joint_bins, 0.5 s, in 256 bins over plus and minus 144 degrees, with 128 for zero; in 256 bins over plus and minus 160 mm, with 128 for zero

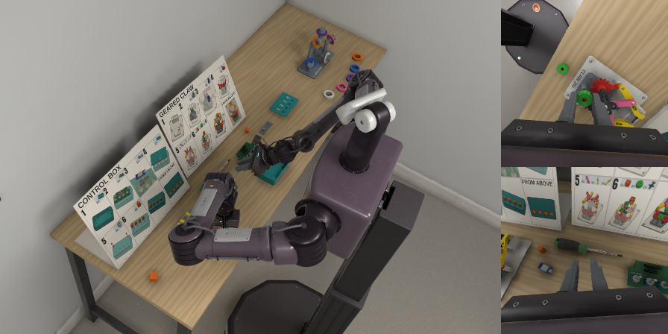R joints 34 72 -90 120 13 -38 -109, 434 -216 117, 69 17 -71, 23 -97 -1, 19. L joints 71 25 -104 102 -71 -22 101, 364 58 97, 0 0 -100, 90 43 0, 24. Torso joints 861. Base. Camera 35 914 1674, 18 -58 -79, -88 -45 13

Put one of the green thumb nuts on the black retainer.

128 128 128 128 128 128 128 43 127 127 128 127 128 128 128 1 128 128 128 128
